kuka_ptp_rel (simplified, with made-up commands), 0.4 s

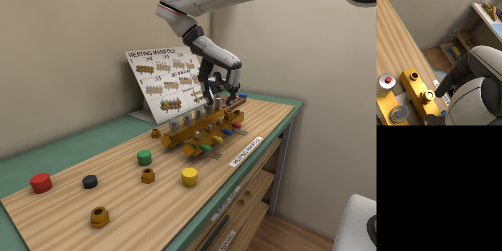R joints -6 27 72 -80 149 86, 566 -28 129, 0 1 -100, -81 -59 0, 20, tips 21 37 176, 22 96 178, 9 60 101, -14 58 87, -31 56 80. Torso joints 325. Base. Camera 209 499 321, 63 -67 -41, -73 -68 -2

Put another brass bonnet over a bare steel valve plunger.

PTP_REL {A1 -7.59, A2 -5.19, A3 6.30, A4 5.16, A5 -25.38, A6 -8.87}
GRIP(20.4)
SET_thumb({thumb_x 0.2, thumb_y -0.8, thumb_z 1.0})
SET_middle({middle_x 0.3, middle_y 1.2, middle_z 2.4})
SET_ring({ring_x 0.2, ring_y -0.5, ring_z 5.6})
SET_little({little_x 0.4, little_y 0.0, little_z 1.5})
